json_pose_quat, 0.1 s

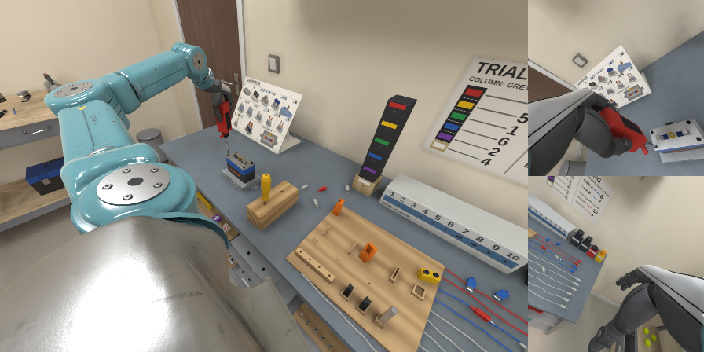R 369 -448 405, 0 0 -100, 100 0 0, 96, tips 15 -12 123, 21 106 124, 4 106 125. L 301 756 280, -1 3 -100, -81 -58 -1, 36, tips 16 -20 125, 22 -71 126, 5 -71 125. Base. Head 61 40. Camera 87 74 585, 37 67 -65, 87 -49 0
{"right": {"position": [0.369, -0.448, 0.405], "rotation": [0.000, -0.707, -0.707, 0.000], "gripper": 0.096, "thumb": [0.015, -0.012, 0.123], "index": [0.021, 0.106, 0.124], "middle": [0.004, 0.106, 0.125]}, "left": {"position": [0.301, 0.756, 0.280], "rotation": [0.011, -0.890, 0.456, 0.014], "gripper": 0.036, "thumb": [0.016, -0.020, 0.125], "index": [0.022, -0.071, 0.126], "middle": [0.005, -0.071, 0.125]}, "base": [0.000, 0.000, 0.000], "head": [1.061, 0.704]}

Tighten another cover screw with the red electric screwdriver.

{"right": {"position": [0.369, -0.449, 0.405]}, "left": {"position": [0.301, 0.756, 0.279], "gripper": 0.021, "thumb": [0.021, -0.059, 0.110], "index": [0.021, -0.047, 0.118], "middle": [0.005, -0.058, 0.121]}}
